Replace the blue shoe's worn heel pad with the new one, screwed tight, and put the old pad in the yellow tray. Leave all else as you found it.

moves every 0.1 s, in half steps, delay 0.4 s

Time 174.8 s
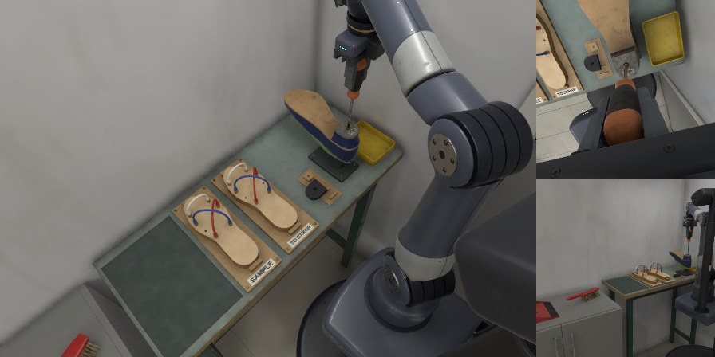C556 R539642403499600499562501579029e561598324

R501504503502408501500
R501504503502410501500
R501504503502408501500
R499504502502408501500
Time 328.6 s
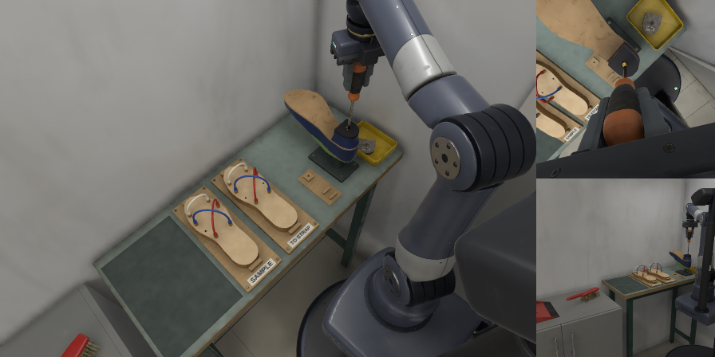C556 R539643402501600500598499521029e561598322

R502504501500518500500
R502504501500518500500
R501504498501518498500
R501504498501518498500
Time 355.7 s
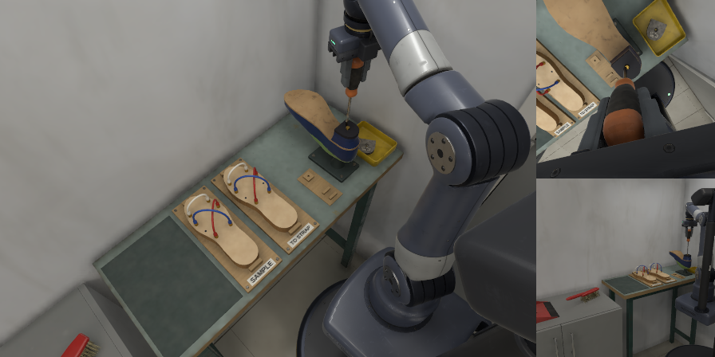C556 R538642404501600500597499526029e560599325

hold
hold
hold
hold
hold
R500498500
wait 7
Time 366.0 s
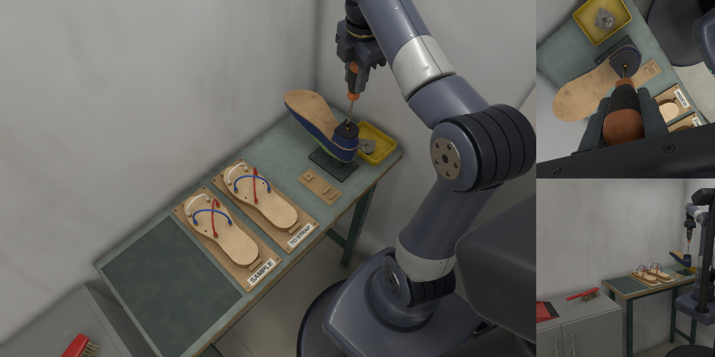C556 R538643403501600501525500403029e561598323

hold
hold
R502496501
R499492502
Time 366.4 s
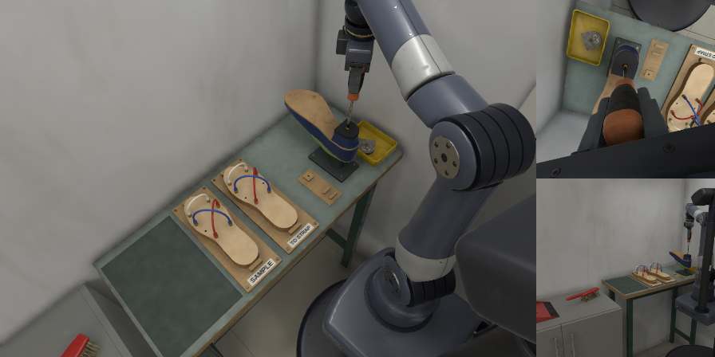C556 R538643403501600500473500404029e561598323

R497492501
R497496501500494500500
R500498500500458500500
R501500498500418500500
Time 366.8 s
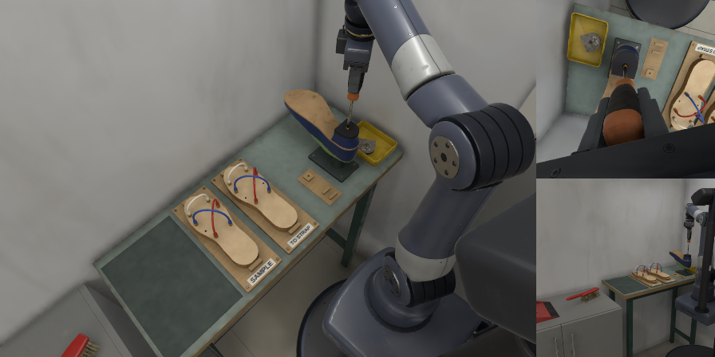C556 R538643403501600500472500404029e561598323

R504500497500400500500
R504500497500398500500
R501500498498398499500
R501498498498396499500
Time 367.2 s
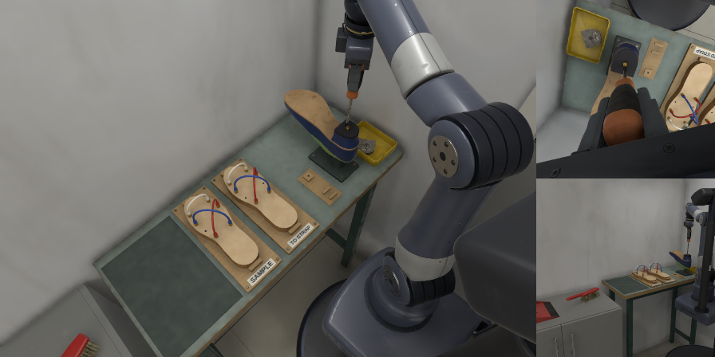C556 R538642403500600500495500400029e561598323

R504498497500396500500
R504500497500396500500
R503500499500398500500
R503500499500398500500
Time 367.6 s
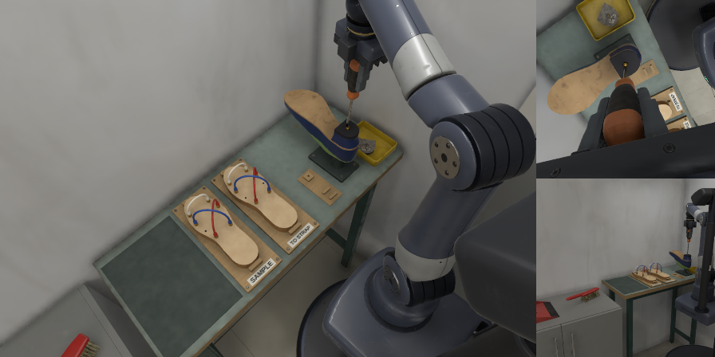C556 R538643403501600500566500425029e561598323

R505500498500396500500
R504500500500398500500
R504500502500396500500
R502500501501398498500
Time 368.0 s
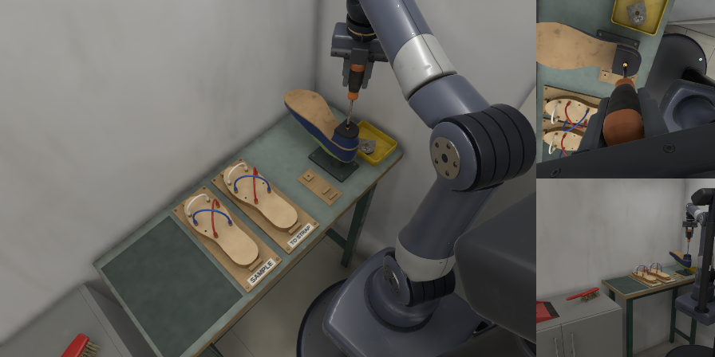C556 R538643402500600500599500484029e561598322

R501500503501398498500
R499500502501396498500
R503498504500394500500
R503498504500398500500
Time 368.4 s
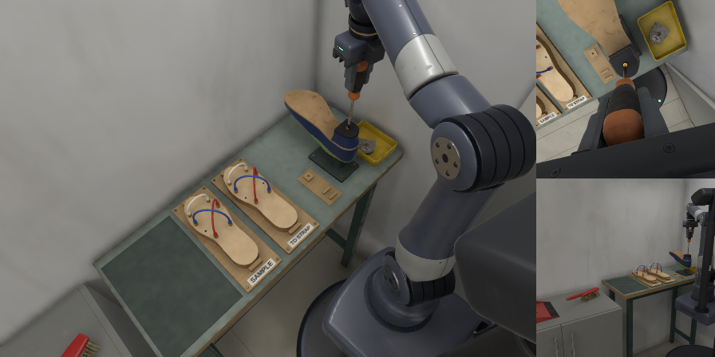C556 R539643402500600500575500566029e561598322

R501498503500398500500
R497498501501396498500
R501498503500398500500
R502500501500398500500
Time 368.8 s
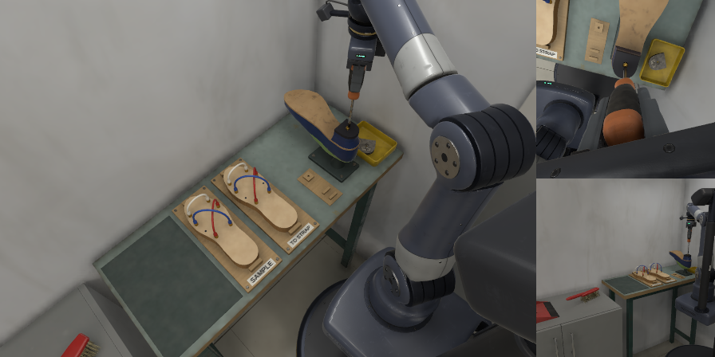C556 R539643403500600500506500600029e561598323

R500500500500396500500
R498498499500402500500
R500498500500440500500
R500500500
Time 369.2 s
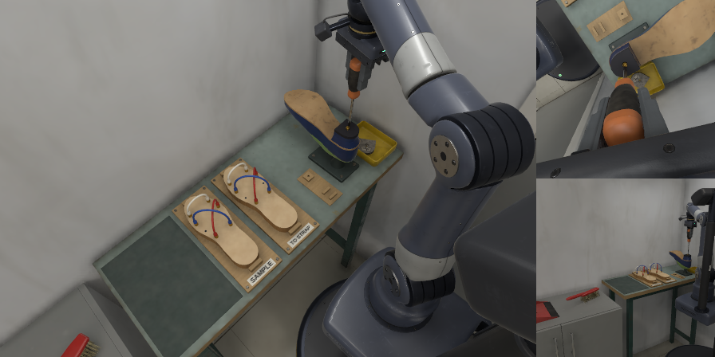C556 R539642404500600500434500575029e561598323

hold
R500500500500500500500
hold
hold
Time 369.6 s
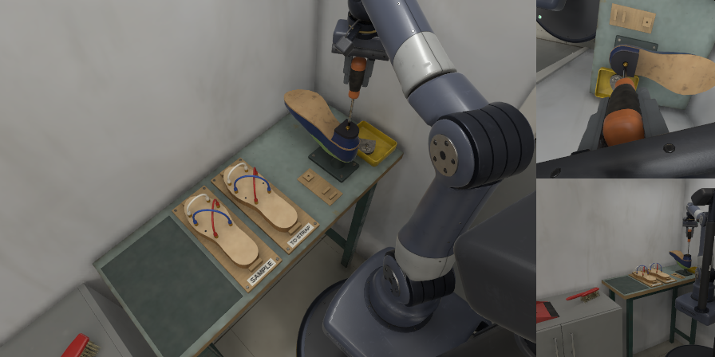C556 R539642404500600500404500528029e561598323

R500508500
R501516498
R500520500
R499520502498504499500
R500516500498520499500
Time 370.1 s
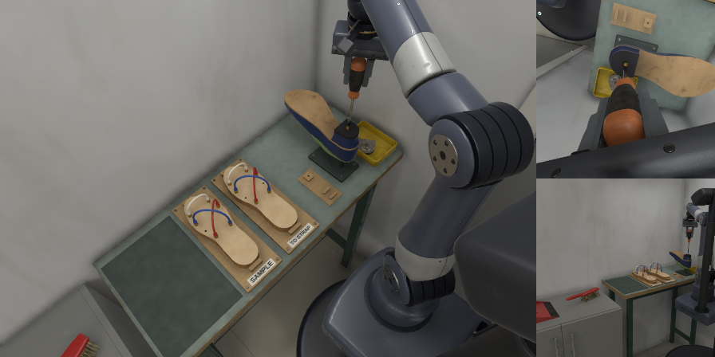C556 R539643404500600501404500528029e561598323

R502512501497536501500
R502510501497544501500
R500508500498548499500
R500508500498546499500
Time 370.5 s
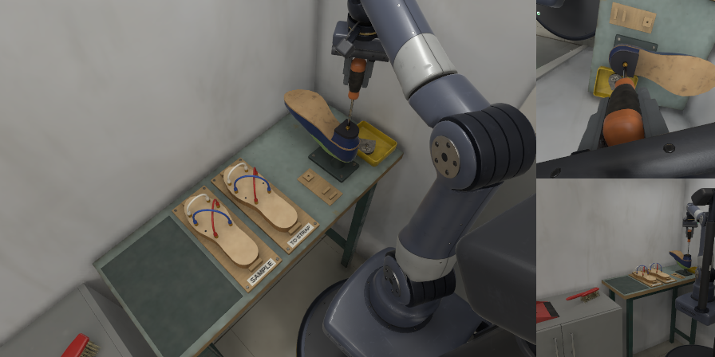C556 R539643403500600501405500531029e561598323

R503508499499550502500
R503508499499566502500
R499508497500582500500
R498508499498590499500
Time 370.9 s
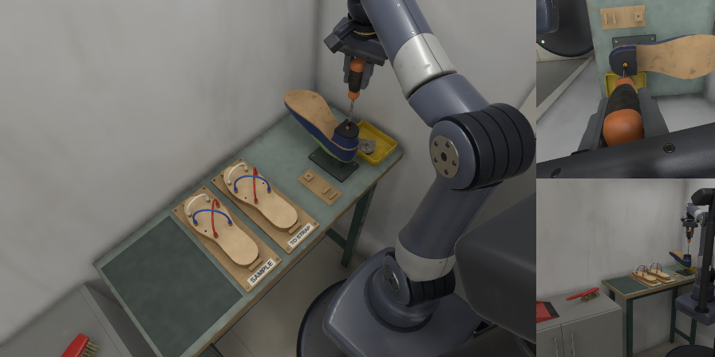C556 R539643403500600501420500560029e561598323

R501508498499592502500
R501508498499592502500
R501510498499592502500
R501508498499592502500
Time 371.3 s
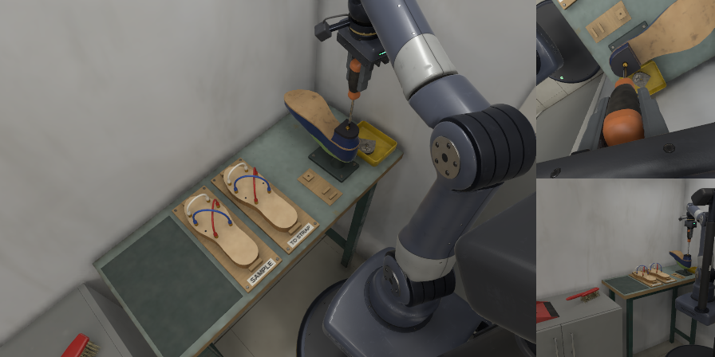C556 R539643403501600501470499595029e561598323

R501508498499592502500
R496508498500594500500
R496508498500592500500
R500508500499590502500
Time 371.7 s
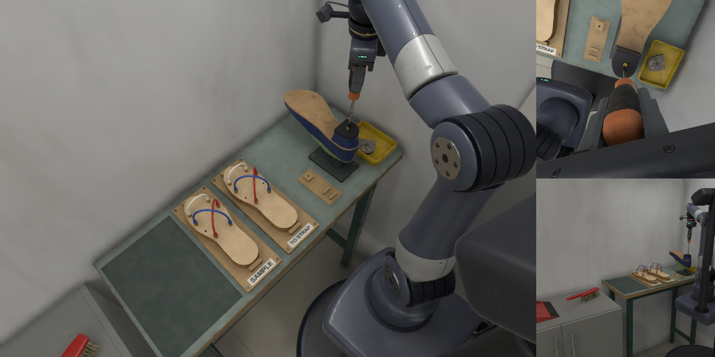C556 R539643403500600501529499596029e561598322

R499510502499592502500
R497508501500594500500
R497508501500590500500
R501510503499592502500
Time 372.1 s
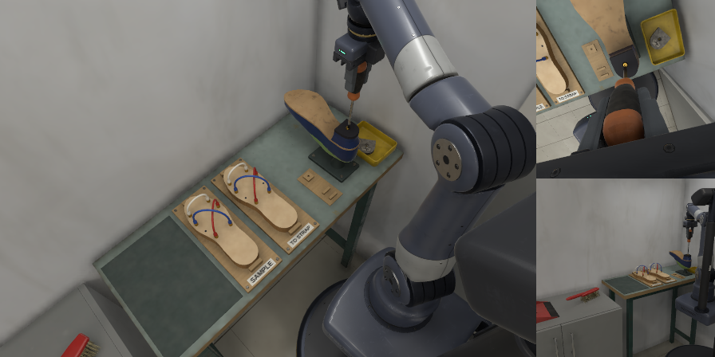C556 R539643402501600501583499555029e561598322

R501510503499592502500
R499508502500592500500
R499508502500592500500
R499508502500592500500
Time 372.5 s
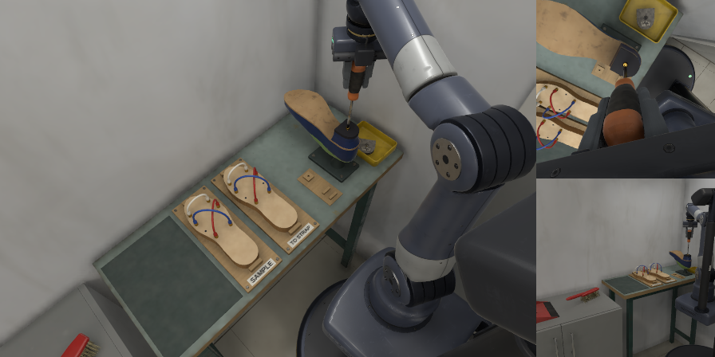C556 R538643402500600501598500481029e561598322

R499508502500592500500
R499508502500592500500
R499508502500594500500
R500508504498594499500
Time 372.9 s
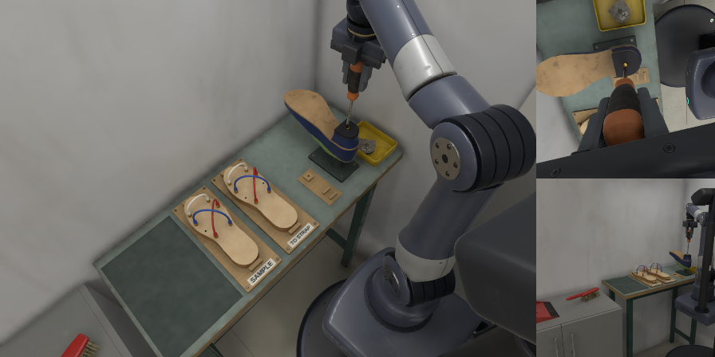C556 R538643402500600501563501422029e561598322

R502510505497592501500
R502510501500562500500
R502508501500526500500
hold
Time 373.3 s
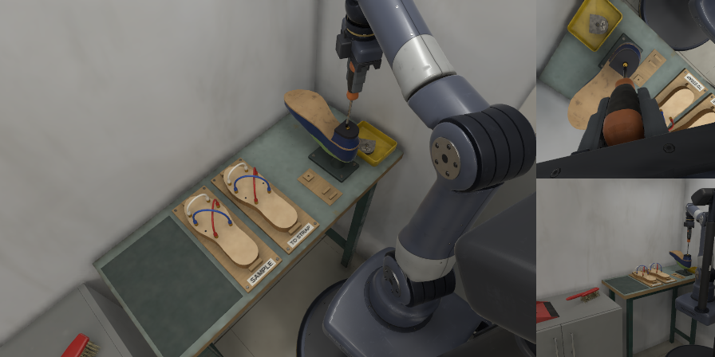C556 R538643403500600501499501400029e561598323

hold
R500494500
R500490500
hold
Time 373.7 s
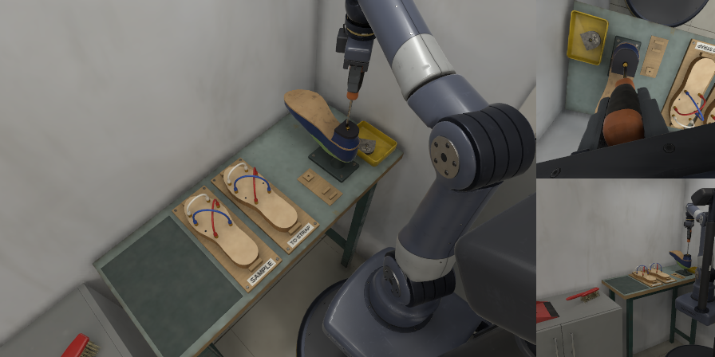C556 R538643403500600500472500404029e561598323

R501498498500492500500
R501500498500456500500
R501500498500418500500
R502500496500400500500
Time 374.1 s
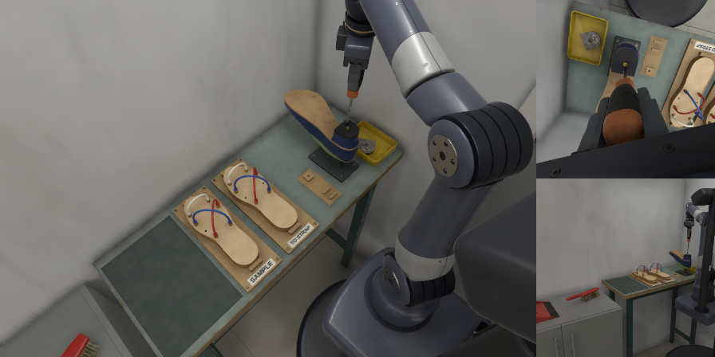C556 R538642403500600500472500404029e561599323

R502498496500396500500
R502498496500396500500
R503500499500398500500
R504500497500396500500
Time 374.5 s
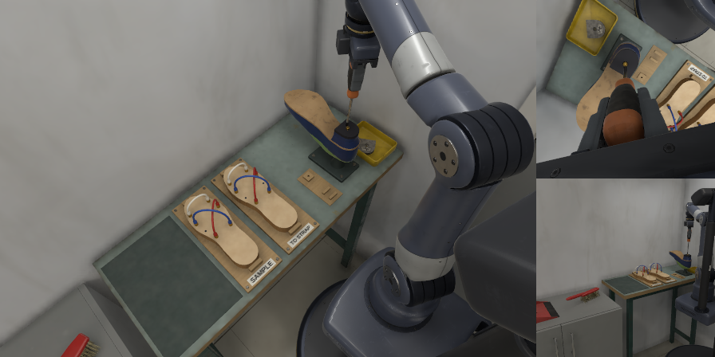C556 R538642403500600500523500403029e561598323

R504500497500398500500
R502498496501398498500
R503498499501398498500
R503500504498396499500
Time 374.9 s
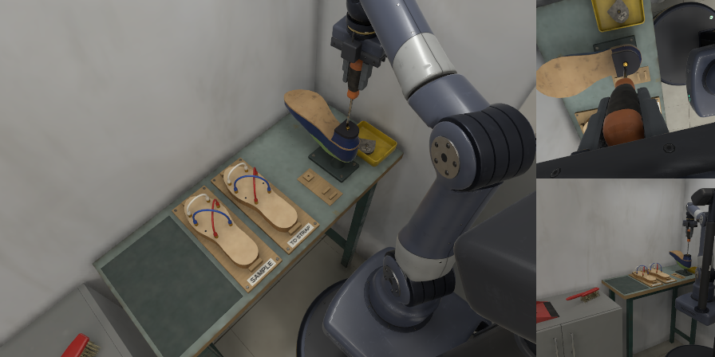C556 R538642402500600500585500448029e561598322

R504502502498398499500
R503500499500396500500
R503498499500396500500
R503498504500396500500
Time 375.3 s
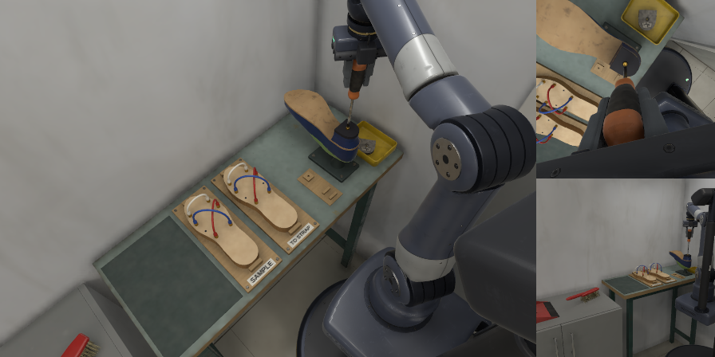C556 R539642402500600500597500523029e561598322

R503500504500396500500
R501500503500398500500
R500500500501398498500
R500500500501396498500
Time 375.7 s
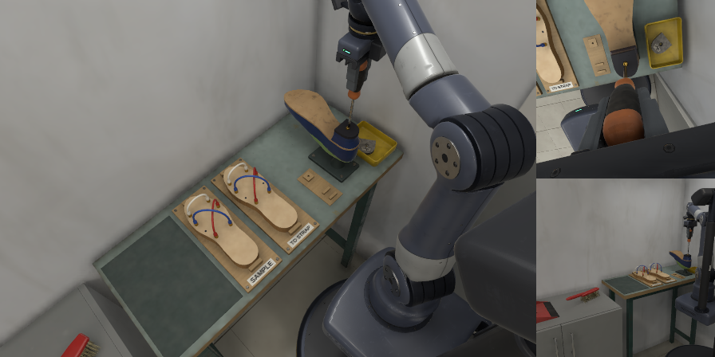C556 R539642403500600500552500585029e561598323

R502498501500398500500
R499498502500396500500
R500498500500394500500
R500500500500396500500
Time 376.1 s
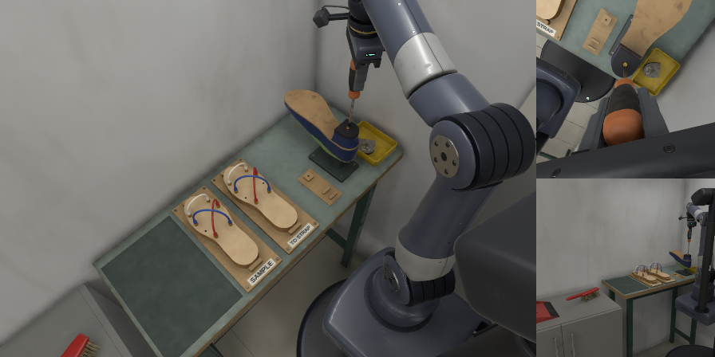C556 R539642403500600501478499597029e561598323

R499500502500404500500
R499500502500442500500
R500498500500480500500
hold
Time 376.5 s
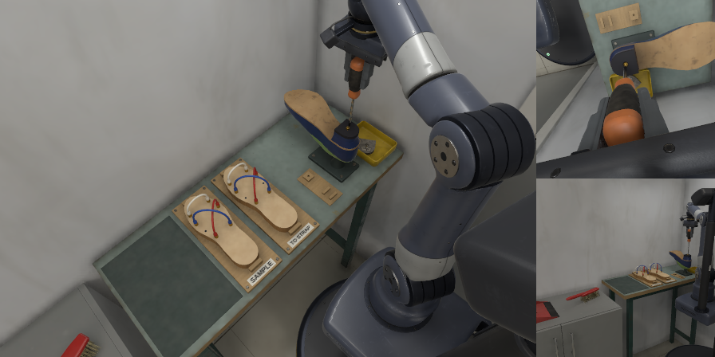C556 R539642403500600500415500552029e561598323

hold
R502500501
R502508501
R500516500
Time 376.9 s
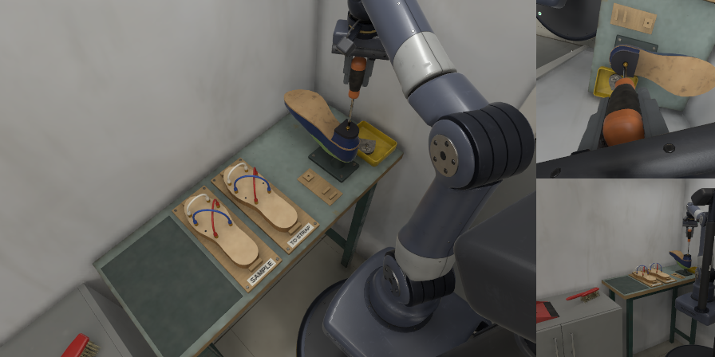C556 R539642403500600500404500528029e561598323

R501518498
R501518498500502500500
R499516502498518499500
R502512501497538501500
R502510501497546501500
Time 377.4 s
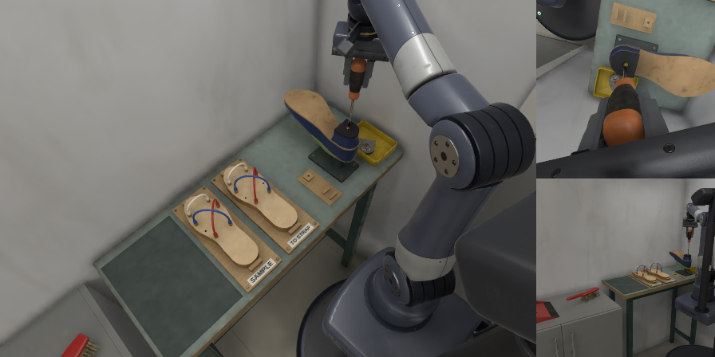C556 R539643403500600501404500528029e561598323

R499510502498546499500
R500508500498546499500
R501508498500550500500
R503508499499566502500
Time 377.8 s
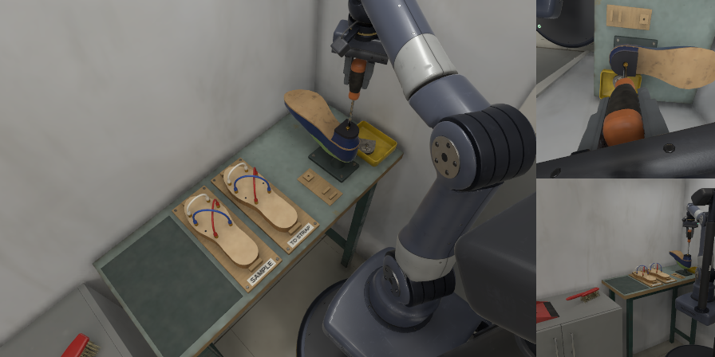C556 R539643403499600501413499549029e561598322

R503508499499582502500
R499508497500592500500
R501508498500592500500
R499508497500592500500
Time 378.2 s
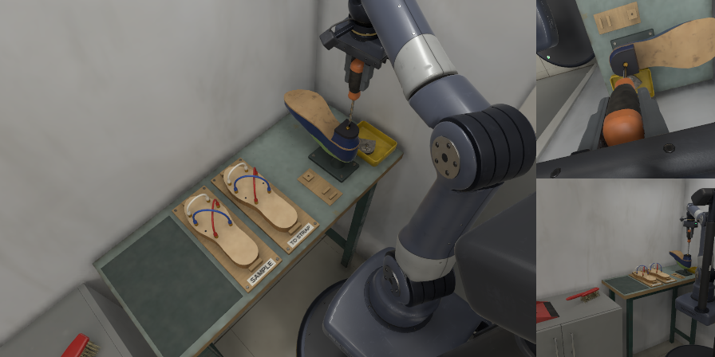C556 R539643403500600501439499580029e561598322

R503508499499592502500
R499508502498590499500
R497508501498592499500
R501510498500592500500
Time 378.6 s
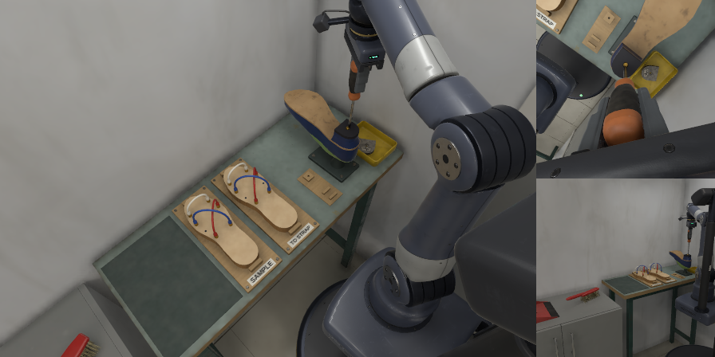C556 R539643403500600501496499600029e561598322

R502510496502590501500
R500508500500592500500
R499508502498594499500
R499508502498592499500
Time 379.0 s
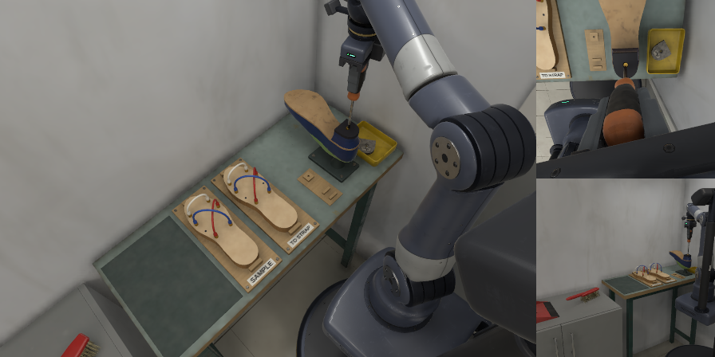C556 R539643402500600501567499575029e561598322

R499510502498592499500
R499510502498592499500
R500508500500592500500
R498508499501592498500
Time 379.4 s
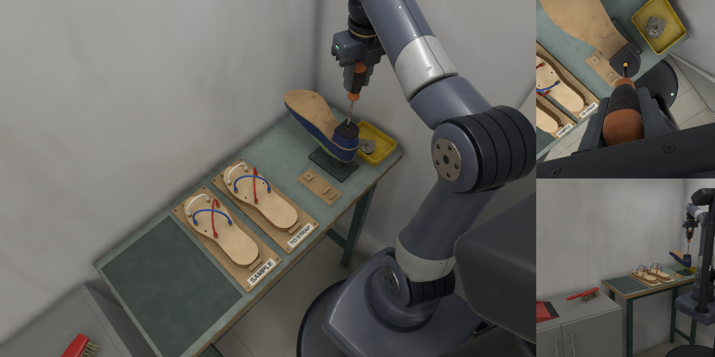C556 R539643402500600501597500523029e561598322

R501508503498594499500
R499510502498594499500
R501510503498592499500
R501508503498592499500
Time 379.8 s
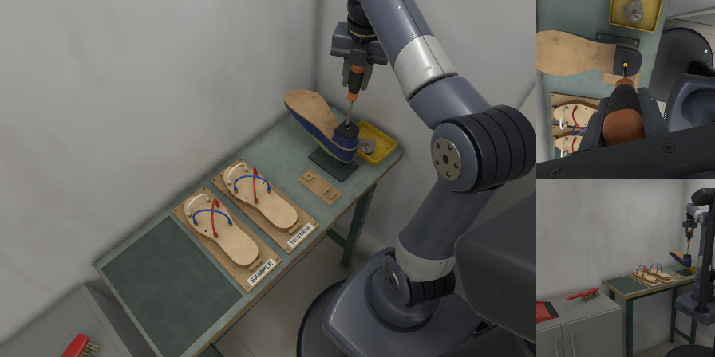C556 R538643402500600501586501449029e561598322

R501508503498592499500
R503508499500592500500
R503510499500590500500
R502510501498562499500
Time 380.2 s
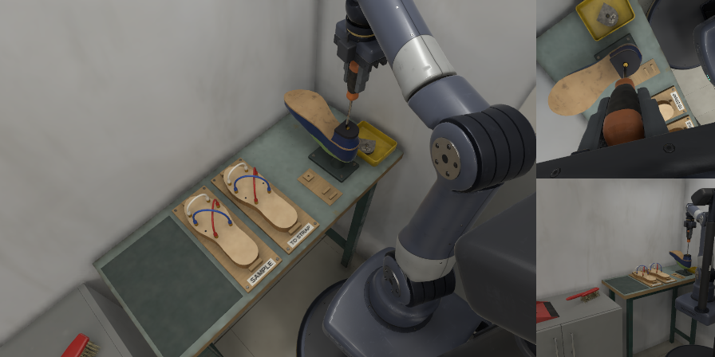C556 R538643403500600501533501406029e561598323

R499508502496524498500
hold
hold
R501496498500500500500
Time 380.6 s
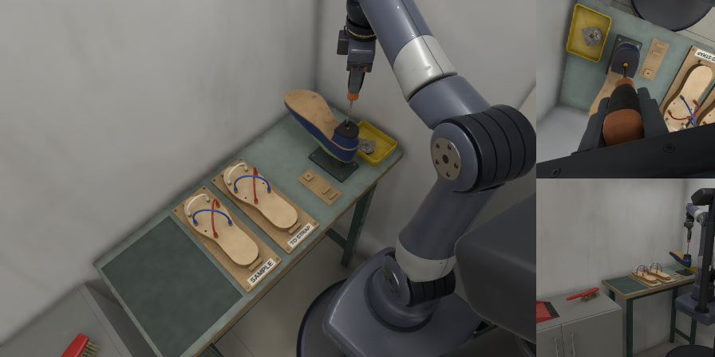C556 R538643403500600501474501403029e561598322

R501494498
R505496496
R505500498498494499500
R505498498500456500500
R503498499500418500500
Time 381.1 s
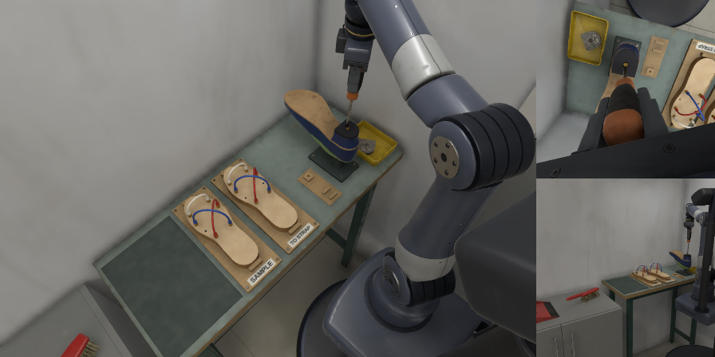C556 R538643403500600501472501404029e561598323

R503498499500400500500
R501500503498398499500
R501500503498396499500
R501500498500396500500
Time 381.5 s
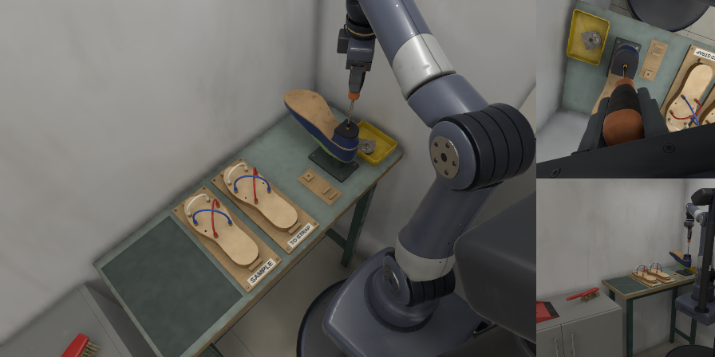C556 R539643403501600500486500401029e561598322

R501498498500398500500
R502498501500396500500
R502500501500396500500
R500500500500398500500
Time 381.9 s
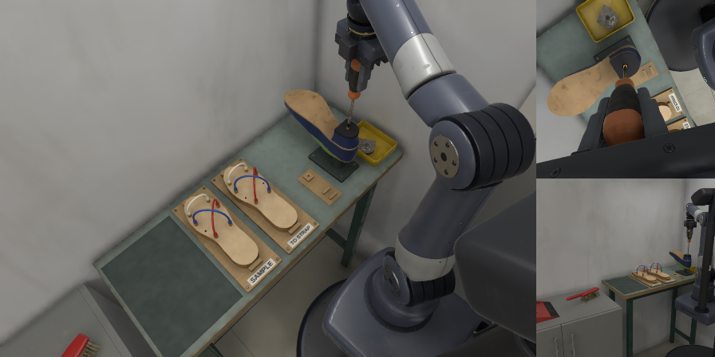C556 R539643403501600500566500425029e561598322

R497500501498396499500
R499500502498396499500
R500500500500396500500
R500500500500396500500
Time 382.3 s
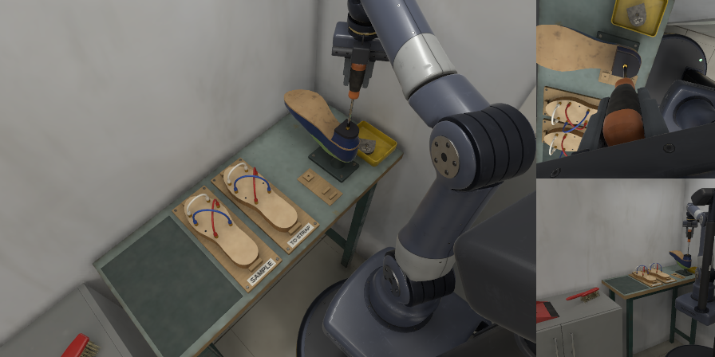C556 R539643403500600501600500493029e561598322

R500498500500396500500
R501498498500398500500
R501500498500396500500
R500500500500396500500
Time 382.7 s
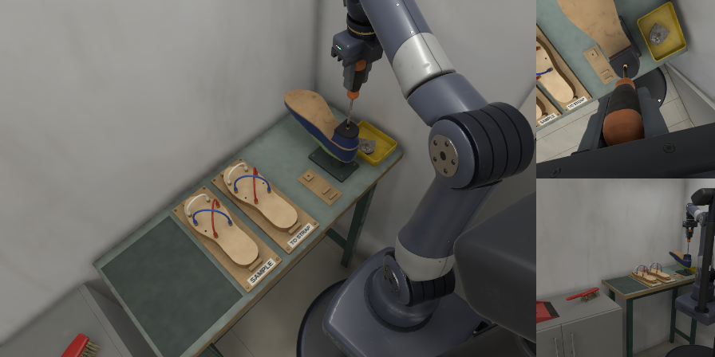C556 R539643403500600500575500566029e561598323

R500500500500398500500
R501498498500396500500
R503498499500398500500
R502498501500396500500
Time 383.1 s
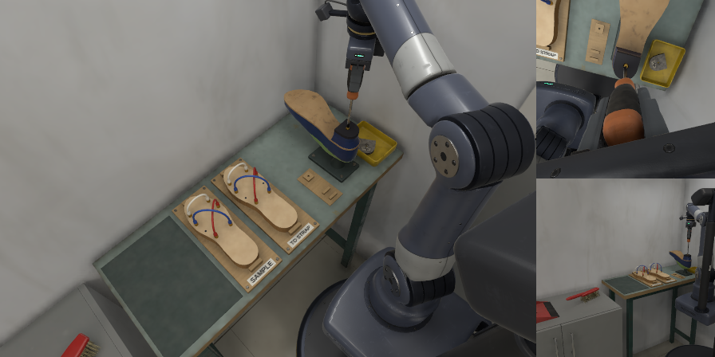C556 R539643403500600500516500599029e561598323

R500498500500396500500
R500498500500402500500
R502500496502442501500
R502500496502478501500
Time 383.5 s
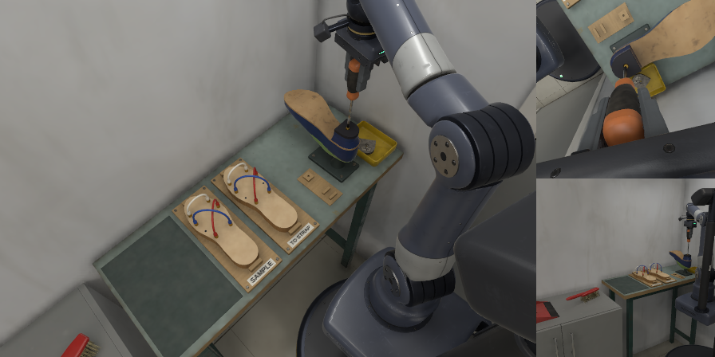C556 R539643403500600500435500576029e561598323

hold
hold
hold
R501504503
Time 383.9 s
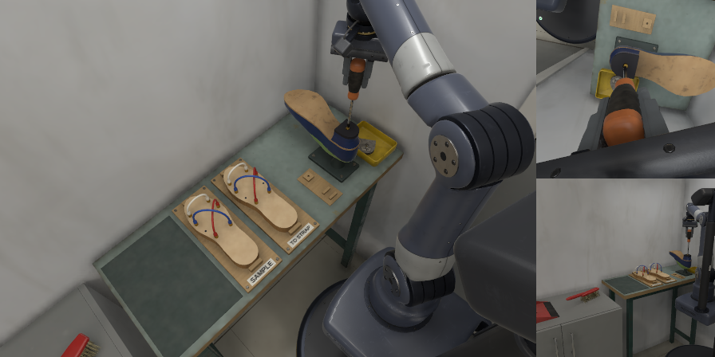C556 R539643403500600500404500529029e561598322

R501508503
R499512502
R500514500
R500518500
R501518503498504499500
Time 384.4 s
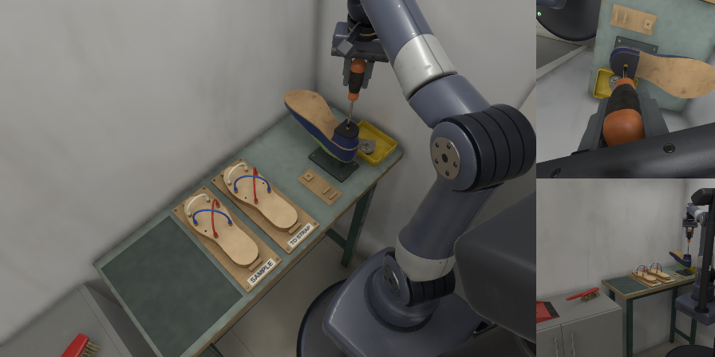C556 R539643403500600501404500528029e561598322

R499514502498520499500
R499512502498536499500
R500510500500544500500
R500510500500546500500
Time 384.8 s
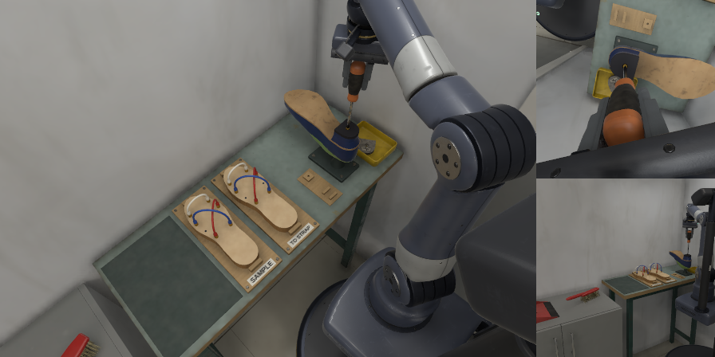C556 R539644403499600501404499529029e561598322

R498508504498546499500
R502508505497550501500
R503508504499566502500
R501508498502582501500
